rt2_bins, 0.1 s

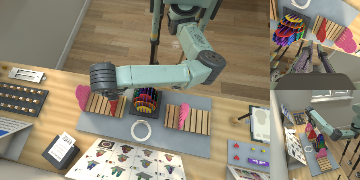R 659 -217 1051, -23 -9 -97, 37 -93 0, 14. Camera 870 -55 1650, -36 -14 -92, -22 97 -6

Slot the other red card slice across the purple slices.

0 130 123 126 127 127 114 225
